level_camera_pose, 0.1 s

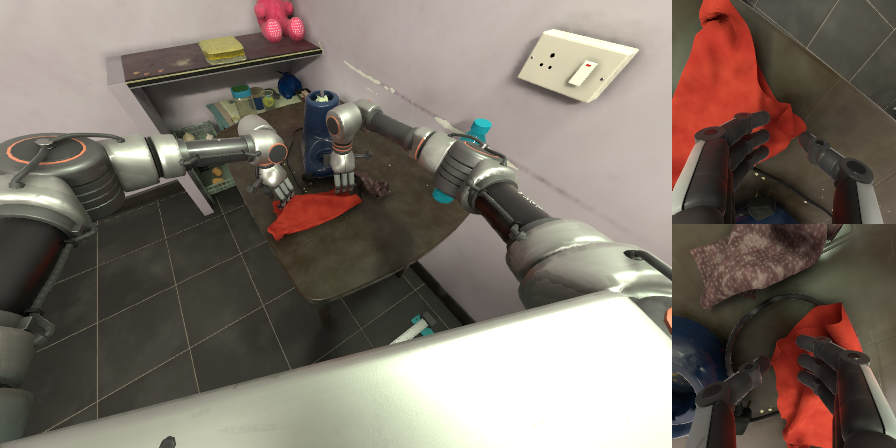R 18 553 582, -1 100 0, 22 1 -98, 30, tips 0 -25 145, 23 22 147, 0 23 147, -23 22 146. L -196 551 517, 0 100 1, -89 0 47, 32, tips 0 26 145, 23 -25 146, 0 -24 147, -23 -24 147. Base. Head -12 53. Camera 596, 0 80 60, 100 0 0
R504638396499600500522501402030t500500500i500500500m500500500r500500500 L451638379500600501411500547032t500500500i500500500m500500500r500500500 B500500500 E500500

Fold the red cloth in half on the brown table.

R504635396499600501522501402031 L451634379500600501411500547033m500499500
